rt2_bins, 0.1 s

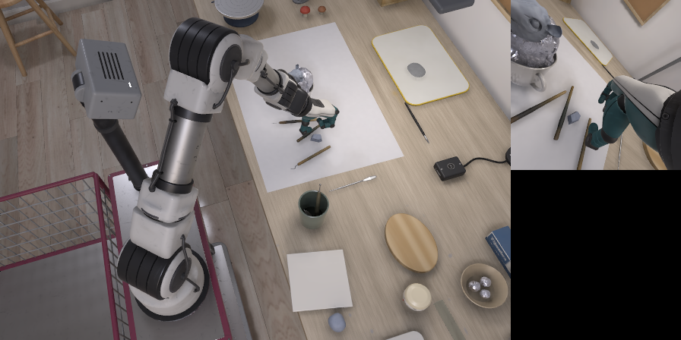R 761 239 75, 2 -15 -99, 99 12 0, 29, tips 16 17 107, 16 77 108, 6 44 74, -10 40 66. Camera 437 -448 1153, 9 49 -87, 96 -28 -6

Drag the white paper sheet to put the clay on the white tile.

0 127 129 122 136 130 134 178 128 128 128 128 128 128 128 128 128 128 128 128
